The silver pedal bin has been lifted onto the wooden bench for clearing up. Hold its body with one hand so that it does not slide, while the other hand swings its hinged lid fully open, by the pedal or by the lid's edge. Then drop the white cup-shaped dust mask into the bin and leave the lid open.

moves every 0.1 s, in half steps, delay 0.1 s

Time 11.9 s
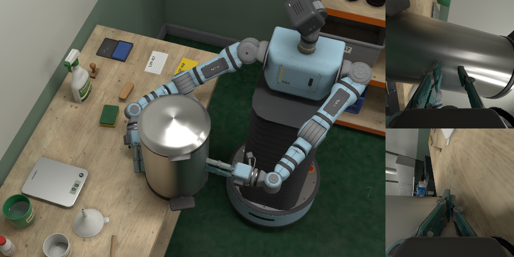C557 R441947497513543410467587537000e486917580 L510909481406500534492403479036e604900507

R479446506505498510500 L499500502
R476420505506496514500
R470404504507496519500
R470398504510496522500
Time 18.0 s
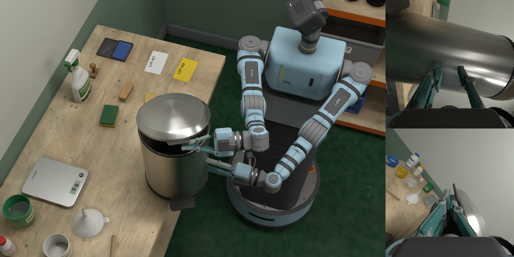C557 R489849467400507496492427568000e548877521 L510909481406500534492403479036e603898507

R491422545
R489424551498502499500
R488426557496504499500
R488432561496504499500
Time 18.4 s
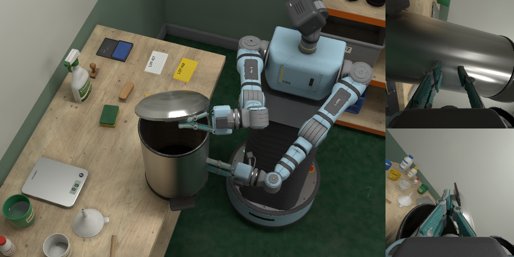C557 R487832477400508497492428569000e546871522 L510909481406500534492403479036e603898507

R489438566499504498500
R489442572499506498500
R488448576497506497500
R487456580497504497500
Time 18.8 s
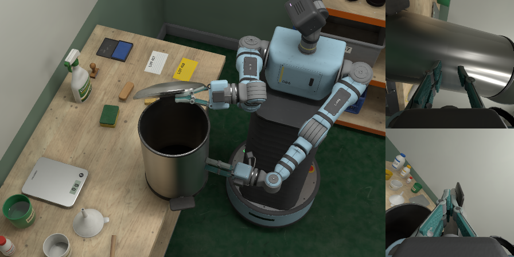C557 R485819492401510500492429570000e544865523 L510909481406500534492403479036e603898506

R489462582499504498500
R487468586499506496500
R485474587
R484482589497504497500
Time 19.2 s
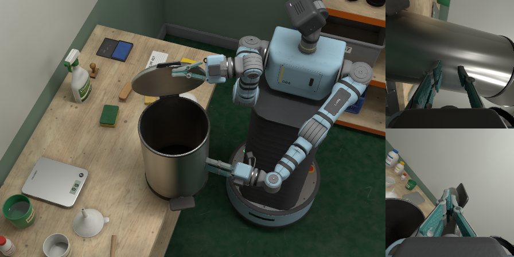C557 R482811510401513501491431571000e540862525 L510909481406500534492403479036e603898506

R487488588
R491494566
R495498538501504498500
R509500505
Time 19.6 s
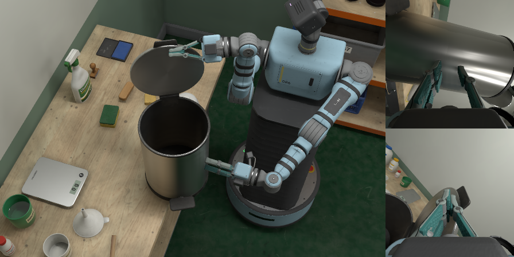C557 R480808526401514501491432572000e536860526 L510909481406500534492403479036e603898506

R525500480
R536500471
R539500474
R523500484
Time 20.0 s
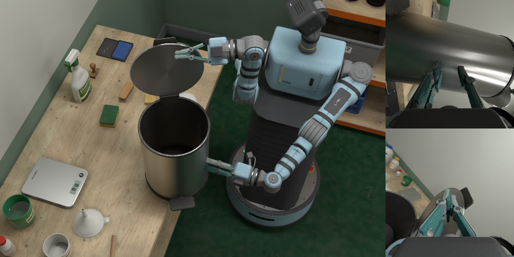C557 R487808521401515502491431572000e542860525 L510909481406500534492403479036e603898506

R506500495
hold
L496500501
hold
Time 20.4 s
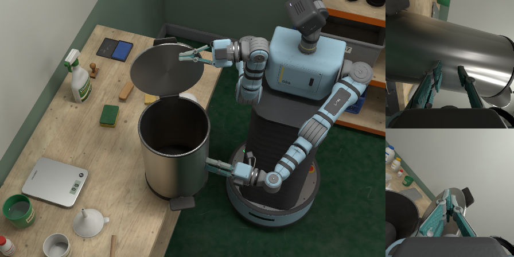C557 R488808521401515502491431572000e543860525 L510909481406500534492403479036e603898506

R501500496
R507502475502494499500
R515504450509486496500
R525510428514480496500 L498500501
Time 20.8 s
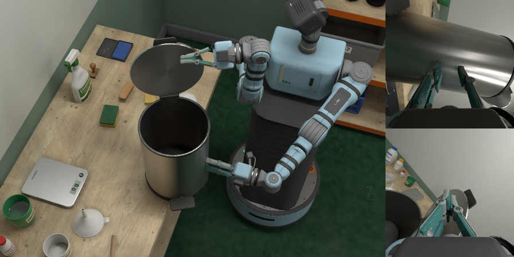C557 R490809517401516500489430571000e544859525 L510909481406500534492403479036e603898506

R534518412517476492500
R539528409519476491500
R542536412521476492500
R542546414522478490500
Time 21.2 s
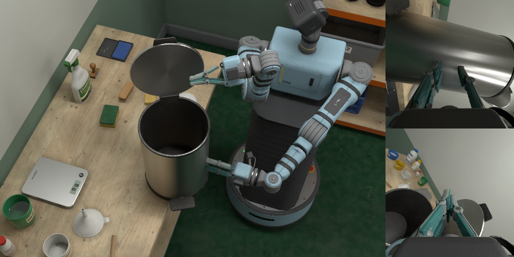C557 R498814496404523486473421556000e550857525 L510909481406500534492403479036e603898506

R540556420525480486500
R535566429527482485500
R531574436527484485500
R526586445530488484500
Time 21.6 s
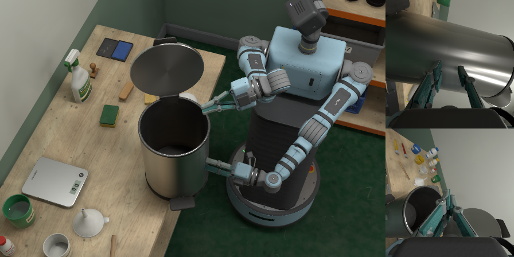C557 R506826481408534481462416538000e553856526 L510909481406500534492403479036e603898506

R519592456532490484500
R514594467532494484500
R512602474532498484500
R507602483529500488500
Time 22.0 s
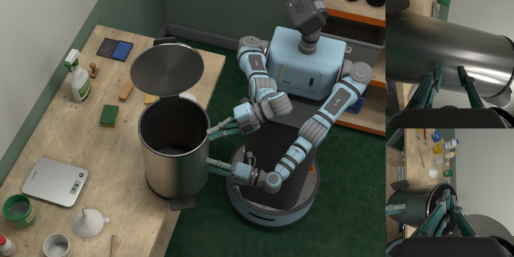C557 R510847472413547488451414516000e555858525 L510909481406500534492403479036e603898506

R503602490526502489500 L499500496500498500500
R499602498526506491500 L514504475498494499500e511520497
R494602500523508494500 L532510449498488499500
R495602503520508497500 L547516432496484499500
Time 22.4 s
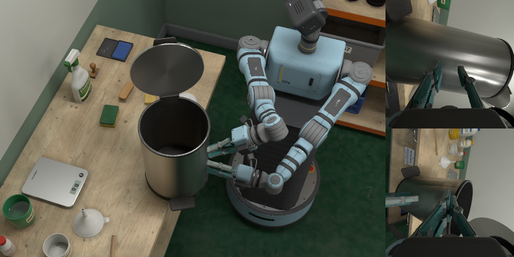C557 R510870470416554501446416501000e555866523 L512909478405501531492402480036e604899506

R496602505520508497500 L557522425496482499500
R498602508520508497500 L561528426498482499500
R499600512518508497500 L562530431496484499500
R499602516517508499500 L566534432497484497500
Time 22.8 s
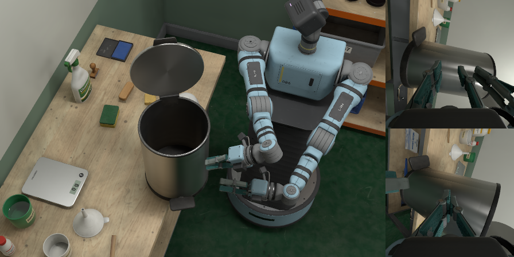C557 R509892471417554514445417491000e554879521 L525915462402503519494402481036e612906502

R501600519517508499500 L568536437497482495500
R503590520515506498500 L569540441497482495500
R503578520511504497500 L572544446497484495500
R497558518507500498500 L573544450500484494500
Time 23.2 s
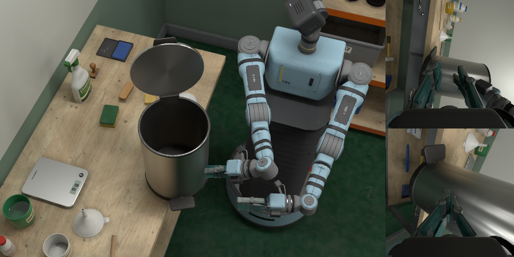C557 R509914475418552524444419484000e554890521 L540923448400506506493402482036e621910499

R490540514502498501500 L572542454498484493500
R477526514499496502500 L564540465498488493500
R466514517499496504500 L548530477499492496500
R452510521 L525518486499494496500
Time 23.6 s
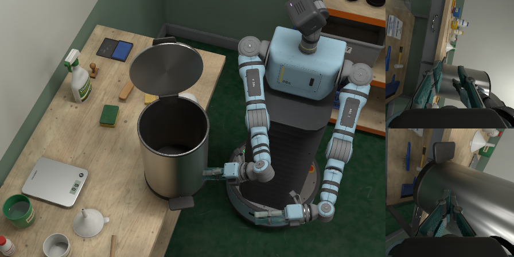C557 R507921478417551523444419482000e555903523 L556932439401511496490402482036e630915498

R446506522499498502500
R446504520
R449502518 L495498503500500500500
R461502514
